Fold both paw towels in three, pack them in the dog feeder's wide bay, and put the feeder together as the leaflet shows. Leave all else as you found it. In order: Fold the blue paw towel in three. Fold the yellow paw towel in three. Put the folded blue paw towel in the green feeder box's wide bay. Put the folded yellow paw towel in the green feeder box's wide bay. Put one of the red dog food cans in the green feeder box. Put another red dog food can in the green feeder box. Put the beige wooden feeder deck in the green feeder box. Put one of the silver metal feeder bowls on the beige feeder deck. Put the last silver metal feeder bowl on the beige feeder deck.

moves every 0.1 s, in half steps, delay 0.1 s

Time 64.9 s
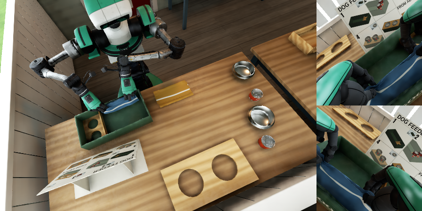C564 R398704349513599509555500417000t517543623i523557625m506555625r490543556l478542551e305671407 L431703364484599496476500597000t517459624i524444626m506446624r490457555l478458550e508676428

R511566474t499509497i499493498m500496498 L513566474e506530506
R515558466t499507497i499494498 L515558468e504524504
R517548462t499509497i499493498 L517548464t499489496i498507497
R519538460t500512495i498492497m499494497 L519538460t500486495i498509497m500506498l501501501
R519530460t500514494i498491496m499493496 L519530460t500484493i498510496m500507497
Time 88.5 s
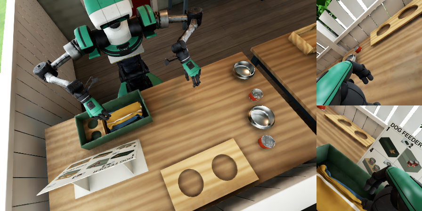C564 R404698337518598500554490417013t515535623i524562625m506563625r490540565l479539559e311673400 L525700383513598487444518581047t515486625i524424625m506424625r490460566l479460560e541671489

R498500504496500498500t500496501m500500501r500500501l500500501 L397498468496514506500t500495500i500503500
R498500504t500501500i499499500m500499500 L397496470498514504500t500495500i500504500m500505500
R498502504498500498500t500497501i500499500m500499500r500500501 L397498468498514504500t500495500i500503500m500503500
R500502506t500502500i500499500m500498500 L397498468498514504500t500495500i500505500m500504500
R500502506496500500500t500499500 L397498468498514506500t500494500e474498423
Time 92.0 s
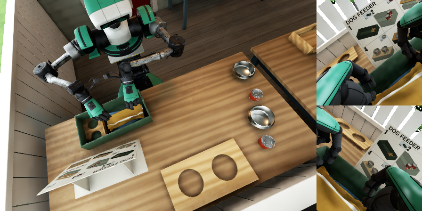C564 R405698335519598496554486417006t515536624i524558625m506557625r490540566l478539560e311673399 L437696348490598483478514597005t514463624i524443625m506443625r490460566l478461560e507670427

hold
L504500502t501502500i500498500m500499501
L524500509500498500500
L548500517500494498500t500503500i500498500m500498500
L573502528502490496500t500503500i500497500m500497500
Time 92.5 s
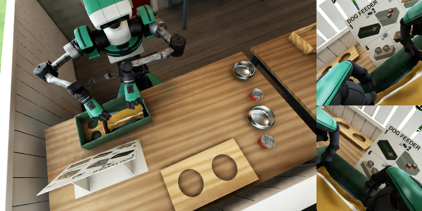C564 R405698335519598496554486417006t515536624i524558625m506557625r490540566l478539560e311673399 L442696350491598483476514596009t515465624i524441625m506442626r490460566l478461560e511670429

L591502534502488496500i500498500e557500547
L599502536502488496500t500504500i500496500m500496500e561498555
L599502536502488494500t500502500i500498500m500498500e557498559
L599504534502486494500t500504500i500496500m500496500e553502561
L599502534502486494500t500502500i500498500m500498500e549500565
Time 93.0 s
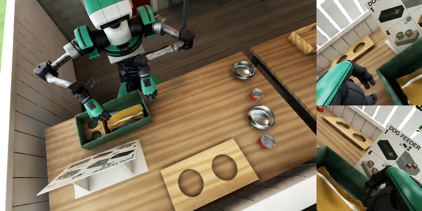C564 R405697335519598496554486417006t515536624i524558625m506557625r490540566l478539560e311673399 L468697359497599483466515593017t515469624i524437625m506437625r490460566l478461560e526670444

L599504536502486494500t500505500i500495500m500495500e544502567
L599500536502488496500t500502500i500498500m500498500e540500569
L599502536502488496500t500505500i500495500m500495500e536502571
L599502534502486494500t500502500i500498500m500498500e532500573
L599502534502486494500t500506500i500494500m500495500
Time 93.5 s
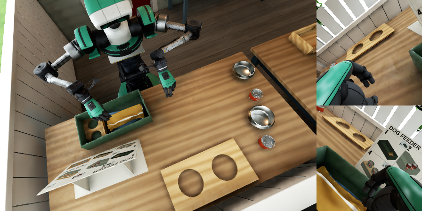C564 R405697335519598496554486417006t515536624i524558625m506557625r490540566l478539560e311673399 L495698368503599484455515588028t515475624i524431625m506431625r490460566l478461560e537671463

L599504536504486494500t500502500i500499500m500499500
L599504536504488496500t500506500i500495500m500494500
L601502534502488496500t500502500i500499500m500498500
L601502534502486494500t500506500i500494500m500494500
L599502536502486494500t500501500i500498500m500499500
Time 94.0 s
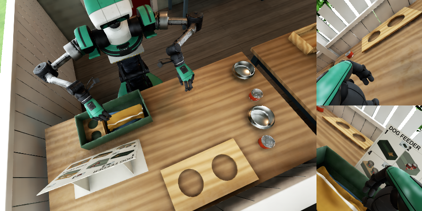C564 R405698335519598496554486417006t515536624i524558625m506557625r490540566l478539560e311673399 L520699377508599487447515583037t515479624i524427625m506427625r490460566l478461560e540671478

L599502536504486496500t500506500i500494500m500494500
L599502534504486496500t501502500i500499500m500499500
L599502534502488494500t501506500i500494500m500494500
L599504534502488494500t500502500i500499500m500499500
L601504536502486496500t500506500i500494500m500494500
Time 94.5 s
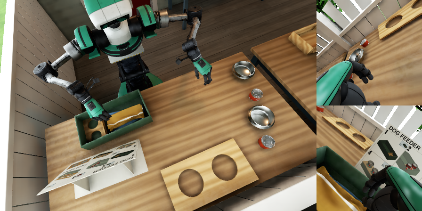C564 R405698335519598496554486417006t515536624i524558625m506557625r490540566l478539560e311673399 L549700388515599492437516576051t515486624i524420626m506420626r490460566l478461560e541671494

L599502534502486496500t500502500i499499500m500499500
L599500534504486494500t500506500i499493500m500494500
L599502534504486494500t500502500i500498500m500498500
L599504534502488496500t500506500i500494500m500493500
L601502534502488496500t500502500i500498500m500498500
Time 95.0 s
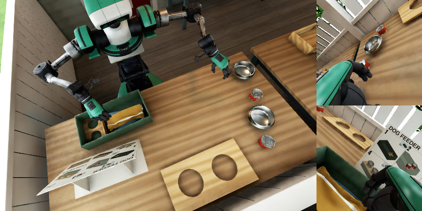C564 R405698335519598496554486417006t515536624i524558625m506557625r490540566l478539560e311673399 L577701397519598497428516568061t515491625i524415626m507415626r490460566l478461560e540671500

L601502536504486494500t500506500i500494500m500494500
L599502534504486494500t500503500i500498500m500498500
L599502534504488496500t500506500i500494500m500494500
L599502534502488496500t500503500i500497500m500497500e504496486
L599502534502486494500t500506500i500494500m500494500e502494482
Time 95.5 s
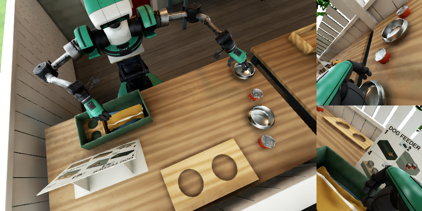C564 R405698335519598496554486417006t515536624i524558625m506557625r490540566l478539560e311673399 L604702407521598503421516560075t515498625i524408626m507408626r490460566l478461560e541671498

L601500532504486494500t500503500i500497500m500497500
L599502532504486494500t500505500i500495500m500495500
L595502530502488494500
L579500526502490496500t500504500i500497500m500496500
L560498519502492496500
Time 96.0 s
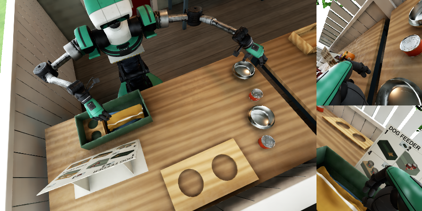C564 R405698335519598496554486417006t515536624i524558625m506557625r490540566l478539560e311673399 L629703416524597508415516551087t515504625i524402626m507402626r490460566l478461560e541671488

L532498511i500499500
L510498502
hold
hold
hold
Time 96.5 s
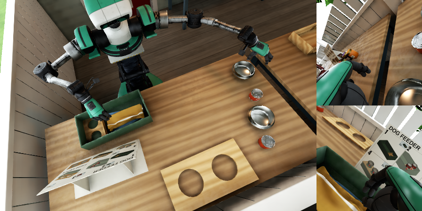C564 R405697335519598496554486417006t515536624i524558625m506557625r490540566l478539560e311673399 L633703417525596509415517549090t515506625i524401626m507401626r490460566l478461560e541671485

B503502495
B509506487
B516511479
B522515471
B527518463
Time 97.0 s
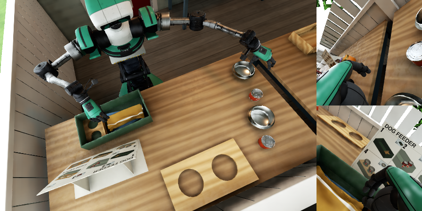C564 R402697331519598495549486414006t515536624i524558625m506557625r490540566l478539560e312673401 L635702400526596508418518554090t515506625i524401626m507401626r490460566l478461560e547671473

B532521457
R498500500 B535523453
B538524450
B539525449
B538525449
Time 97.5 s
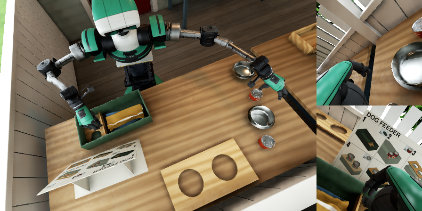C564 R392698320518598492533486407006t515536624i524558625m506557625r490540566l478539560e316673405 L633703347527596503428517568090t515506625i524401626m507401626r490460566l478461560e559671435

B536523451
B533521455
B529519460
B524517467
B519513475
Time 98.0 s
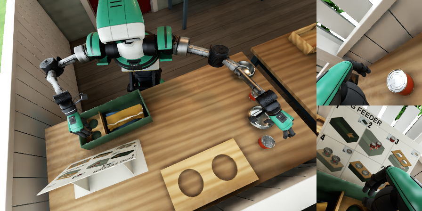C564 R381698312516598489518486403006t515536624i524558625m506557625r490540566l478539560e319673408 L623703301527596499440517578090t515506625i524401626m507401626r490460566l478461560e564671399

B512508484
B505504492
hold
hold
hold
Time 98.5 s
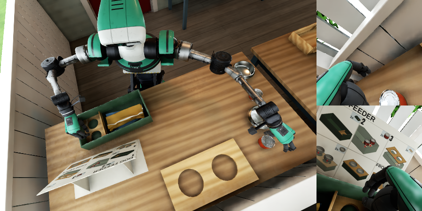C564 R379697312516598488515486402006t515536624i524558625m506557625r490540566l478539560e320673409 L621702293527596498442518580090t515506625i524401626m507401626r490460566l478461560e564671392

hold
hold
hold
hold
L504522508
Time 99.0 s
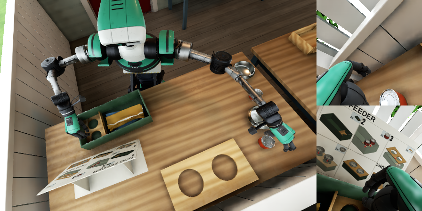C564 R379698311516598488515486402006t515536624i524558625m506557625r490540566l478539560e320673409 L621703293527596498442518580090t515506625i524401626m507401626r490460566l478461560e564671392

L506548514500498500500
L508568514
L504576510
L502570506
L500550504
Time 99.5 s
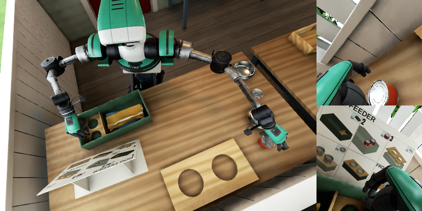C564 R379698311516598489515486402006t515536624i524558625m506557625r490540566l478539560e320673409 L622719295527596499442517579090t515506625i524401626m507401626r490460566l478461560e566675396

L500526502
hold
L500500500
Lt500498500i500502500m500502500
Lt500496500i500504500m500504500
Lt500496500
Lt500496500i500504500m500504500
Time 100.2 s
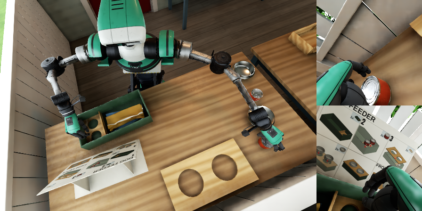C564 R379698311516598489515486402006t515536624i524558625m506557625r490540566l478539560e320673409 L622723295527596498442517579084t515503625i524404626m507403626r490460566l478461560e566676396

Lt500496500i500504500m500504500
Lm500504500
Lt500497500i500504500m500504500
Lt500497500i500504500m500505500
Lt500497500m500505500
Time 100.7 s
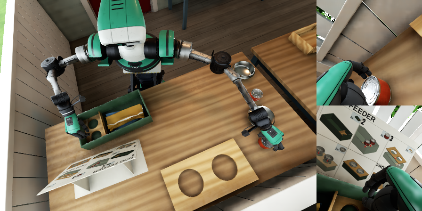C564 R379698311516598489515486402006t515536624i524558625m506557625r490540566l478539560e320673409 L622723295527596498442517579072t515497625i524410626m507410626r490460566l478461560e566676396

Lt500497500i500504500m500505500
Lt500497500i500504500m500505500
Lt500497500i500504500m500505500
Lt500497500i500504500m500505500
Lt500502500i500504500m500500499
Li500504500
Lt500497500i500500499m500502499
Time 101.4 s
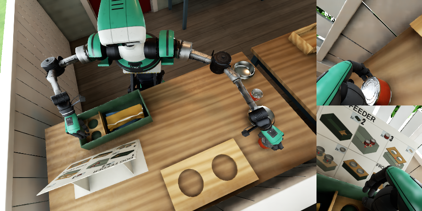C564 R379698311516598489515486402006t515536624i524558625m506557625r490540566l478539560e320673409 L622723295527596498442517579064t515495625i524417626m506416625r490460566l478461560e566676396

Lt501488500i500504500m500507500r500500498l501499498
Lt501480499i499507500m500510499r500500497
Lt501479498i499510499m500510498l501500497
Lt501479498i499510499m500511498r500500497l501500497
Lt501479498i499511499m500512498r500500497
Li499510499l500500498
Lr500500497l500500498
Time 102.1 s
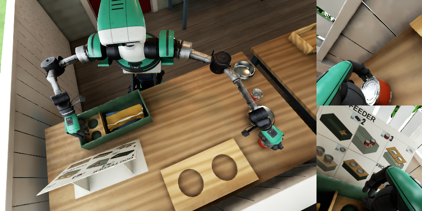C564 R379698311516598489515486402006t515536624i524558625m506557625r490540566l478539560e320673409 L622723295527596499442517579060t515493625i524419625m506418625r491460562l480461556e566676396

R498498502 L500494500
R488486512502500502500 L500474500r499500497l500499498
R474472521502500504500 L494448502
R459456535504498506500 L470432505500504500500
R449446543506498508500 L440428507500508500500t500479498r500499498l500499498
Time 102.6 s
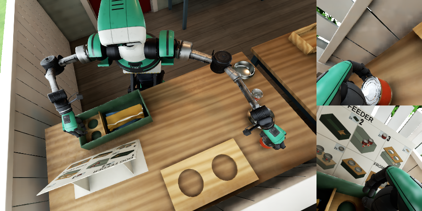C564 R374692315513599490516488402006t515536624i524558625m506557625r490540566l478539560e319671413 L620714296527596498443517580059t515493625i524419625m506419625r490460558l479460553e567674398

R443440547506498508500 L418434506500512500500
R441440549508498508500 L408440506500514500500
R441440549508498508500 L402448508502516500500r500498499l500499499
R443440547508498510500 L400448508502516502500
R443440547506498510500 L398450508500516502500
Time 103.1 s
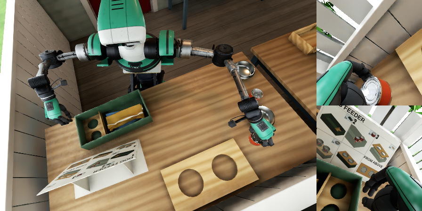C564 R358677328506600496518495402006t515536624i524558625m506557625r490540566l478539560e317667421 L596699297527596495454518587059t515493624i524419625m506419625r490458556l478458551e570671406

R445444545506498508500 L398452508500516502500
R453454537506500506500 L396456508502516500500
R467466527506500506500 L394458508502516500500
R484480514 L392462506500516502500
R496494504 L394466508500518502500e498490486
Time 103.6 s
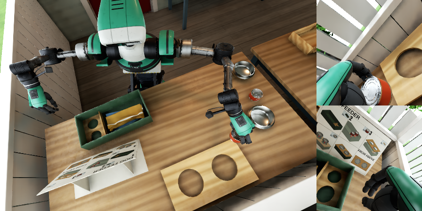C564 R348666337500600500519500402006t515536624i524558625m506557625r490540566l478539560e316666424 L568687299526596490467518593059t515493624i524419625m506419625r490458556l478458551e570670405

L392472508502518502500
L390478507502518502500
L388488507502518500500
L388492507500516500500
L390496507500516500500
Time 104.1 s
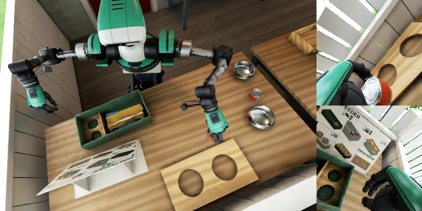C564 R348666337500600500519500402006t515536624i524558625m506557625r490540566l478539560e316666424 L539683301524596487482518597059t515493624i524419625m506419625r490458556l478458551e567668399

L390498507500518500500
L390498507500518502500e479494458
L390498509500518502500e475490455
L390498509500518500500
L390498507500518500500
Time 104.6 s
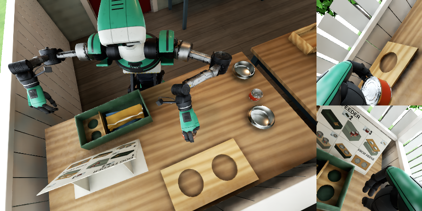C564 R348666337500600500519500402006t515536624i524558625m506557625r490540566l478539560e316666424 L509683303522596483498518598059t515493624i524419625m506419625r490458556l478458551e561668387

L390498507500516500500
L390498507502518500500
L390498507500518500500e451488447
L390498507500518502500
L390500509500518502500
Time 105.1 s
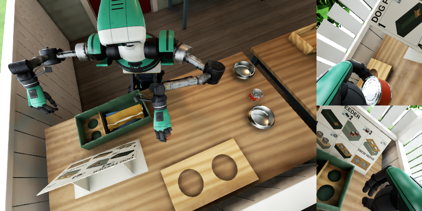C564 R348666337500600500519500402006t515536624i524558625m506557625r490540566l478539560e316666424 L479683304519596480514517597059t515493624i524419625m506419625r490458556l478458551e548666372

L390502509500518500500
L392504508500516500500
L392504508500516500500e431492458
L390506507500518502500e431490464
L390508507498518502500
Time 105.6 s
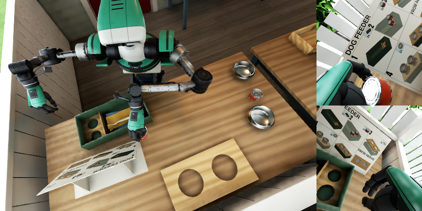C564 R348666337500600500519500402006t515536624i524558625m506557625r490540566l478539560e316666424 L449684306515596478529517594059t515493624i524419625m506418625r490458556l478458551e530665359

R500498502 L392510510498518500500
L392512510500518500500
L392510508500518502500e422498482
L392512508498518502500e420496486
L394512508498516500500e416498490
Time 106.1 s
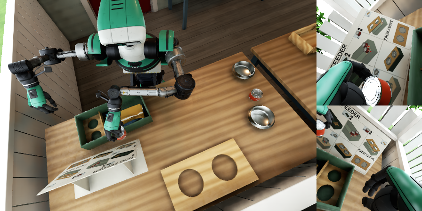C564 R348666337500600500519500402006t515536624i524558625m506557625r490540566l478539560e316666424 L420688308511596476544517588059t515493624i524419625m506418625r490458556l478458551e508664353

L396512508500516500500e420502496
L412508506498514502500e434500500
L436506505498512502500e452500503
L466504503
hold
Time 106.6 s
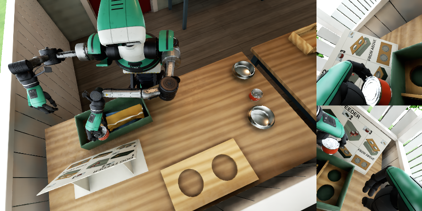C564 R348666337500600500519500402006t515536624i524558625m506557625r490540566l478539560e316666424 L399690309509596475553517583059t515493624i524419625m506419625r490458556l478458551e492664353

hold
hold
hold
hold
B499497502
B495489508
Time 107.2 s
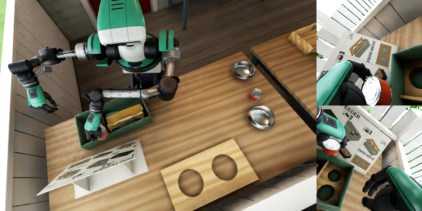C564 R348666337500600500519500402006t515536624i524558625m506557625r490540566l478539560e316666424 L399690309508596474553517583059t515493624i524419625m506419625r490458556l478458551e492665353

B490479516
L494496504 B487470522
B486467525
B486469524
B489475519
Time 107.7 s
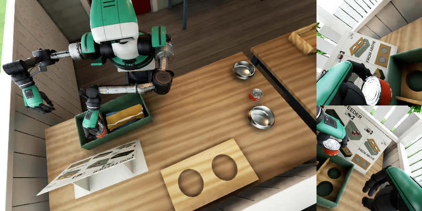C564 R341666337500600500527500404006t515536624i524558625m506557625r490540566l478539560e304666421 L395690314511596475547517587059t515493624i524419625m506419625r490458556l478458551e485665364

B494485512
hold
hold
hold
hold
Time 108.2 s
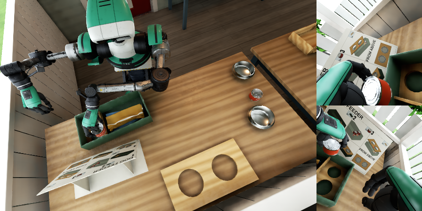C564 R342666336500600500529500404006t515536624i524558625m506557625r490540566l478539560e301666420 L396690314511596476545517588059t515493624i524419625m506419625r490458556l478458551e483665367

hold
hold
hold
hold
L474504499
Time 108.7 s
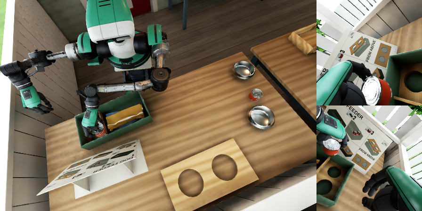C564 R341666337500600500529500404006t515536624i524558625m506557625r490540566l478539560e301666420 L395690314511596475545517588059t515493624i524419625m506419625r490458556l478458551e483665367

L442512499
L418522500e424492508
L414532498e418494512
L440550499e448514511
L474570501e482532504
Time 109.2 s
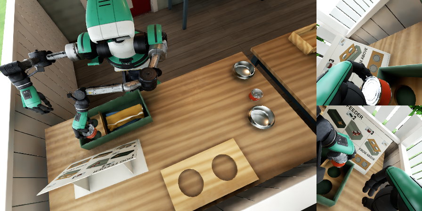C564 R341666337500600500529500404006t515536624i524558625m506557625r490540566l478539560e301666420 L377699314511596476545516588059t515493624i524419625m506418625r490458556l478458551e466665369

L496576500e500536498
L502576500e504536498
L500562500
L500548502
L500540502
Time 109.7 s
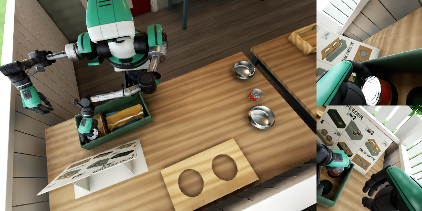C564 R341666336500600500529500404006t515536624i524558625m506557625r490540566l478539560e301666420 L377717314511596476545517588059t515493624i524419625m506418625r490458556l478458551e466674369

L502532502
L504522498
hold
hold
hold
L500510504t502478498m500510497
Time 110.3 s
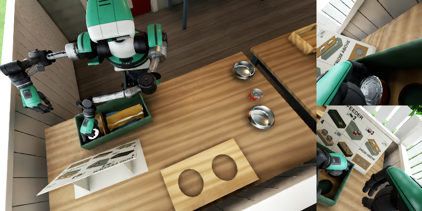C564 R341666337500600500529500404006t515536624i524558625m506557625r490540566l478539560e301666420 L376719314510596475545518588059t515493624i524419625m506420625r490458556l478458551e466676369

L496508512t502484499i499507499m500507498
Lt501495500i500503500m500503500
Lt501502500i500501500m500501500
L500504504t502502500i500499500m500501500
Lt501503500i500499500m500499500
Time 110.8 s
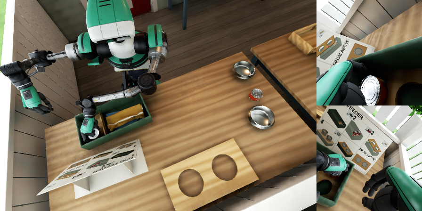C564 R341666336500600500529500404006t515536624i524558625m506557625r490540566l478539560e301666420 L376720315511596476545517588061t513494624i524417625m506417625r490458556l478458551e466676369

Lt501503500i500498500m500499500
Lt500506500i500493500m500494500r500501502l500501501
Lt501506500i500489500m500490499r500503503
Lt501503500i500492500m500489499r500502506l501502505
Lt501500500i500497500m500495500r500501504l501501503
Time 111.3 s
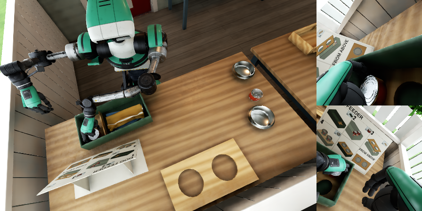C564 R341666337500600500529500404006t515536624i524558625m506557625r490540566l478539560e301666420 L376721316511596476545517588077t515500624i524408625m506409625r490460558l478459552e466676369

Lm500500501r500500503l501501506
Lr500500502l500501504
Lm500502500r500500502l500501504
Lr500500502l500500502
Lr500500502
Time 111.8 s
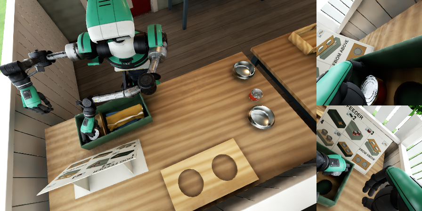C564 R341666337500600500529500404006t515536624i524558625m506557625r490540566l478539560e301666420 L376721316511596476545517588077t515500624i524407625m506407625r490460564l478461559e466676369

Lt500496500i500504500m500503500r500500503
Lt500494500i500506500m500505500r500500502
Lt500494500m500505500
Lt500494500i500506500m500505500
Lt500494500i500506500m500505500
Lt500495500i500506500m500501500
Lt500497500i499502500m500501500
Lt500489500i499505500m500505499r500499498l500500499
Lt501481499i499508500m500509499r500500497l501500497
Lt501478498i499510500m500510499
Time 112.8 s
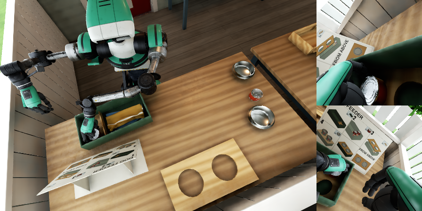C564 R341666337500600500529500404006t515536624i524558625m506557625r490540566l478539560e301666420 L376721316511596476545517588062t515491624i524416625m506414625r490460565l478461559e466676369

Li499511499m500511498r500500497
L502500494t501479497r500500497l501500498
L504500488t501484499i499508500m500508499r500500498l500500498
Lt500494500i500502500m500502500r500500501l500499500
Lt499500500i500499500m500499500l500500501
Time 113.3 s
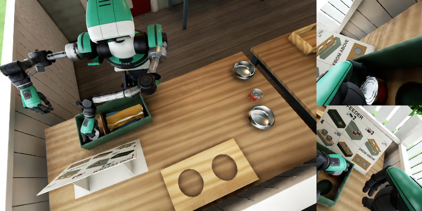C564 R341666337500600500529500404006t515536624i524558625m506557625r490540566l478539560e301666420 L376721315511596476545517588060t515491624i524417625m506415625r491460561l479460555e466676369

Lt500501500i500498500m500498500
L502500498t500501500i500497500m500497500
Lt500501500i500497500m500497500
Lt499505500i500494500m500494500r500500501l500500501
Lt499507500i500494500r500500502l500500502
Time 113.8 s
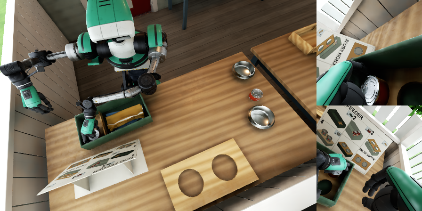C564 R341666337500600500529500404006t515536624i524558625m506557625r490540566l478539560e301666420 L376721314511596476545517588066t515494624i524413625m506412625r491460563l479460556e466676369

Lt500505500m500497500
Lr500500502l500500502
hold
Li499500500
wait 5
L500500502
hold
hold
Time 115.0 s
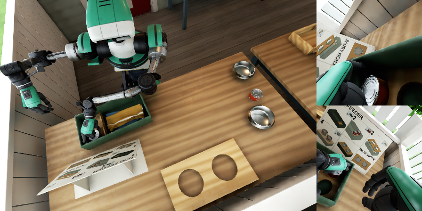C564 R341666337500600500529500404006t515536624i524558625m506557625r490540566l478539560e301666420 L376721314511596476545517588077t515500624i523407625m506407625r491460565l479461559e466676369

hold
L500474500
L500444500e502470498
L502418502e502456498
L510408502i500499500e508446498
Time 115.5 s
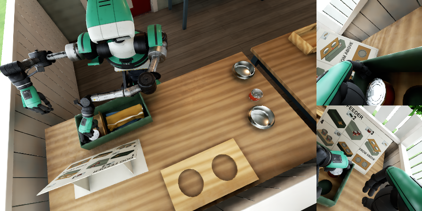C564 R341666337500600500529500404006t515536624i524558625m506557625r490540566l478539560e301666420 L376711315511596475545517588077t515500624i523408625m506407625r491460565l479461559e466671369

L542424509500496500500e540450495
L578452516502492502500m500499500e572462490
L600474520504488502500e592478492
L608486522504488502500e596490496
L606488522504488500500e596494504
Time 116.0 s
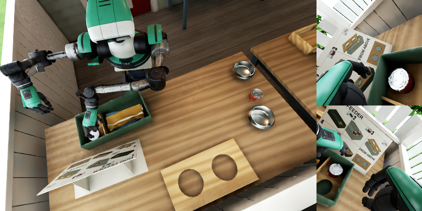C564 R341666337500600500529500404006t515536624i524558625m506557625r490540566l478539560e301666420 L396698319511597477538517591078t515500624i523407625m506406625r491460565l479460559e485662367

L606490522506488500500t500501500e594498510
L606488522506490500500e592500516
L608492522504488500500i500499500m500499500e592502522
L608492522504488500500e591500530
L606490522504488502500
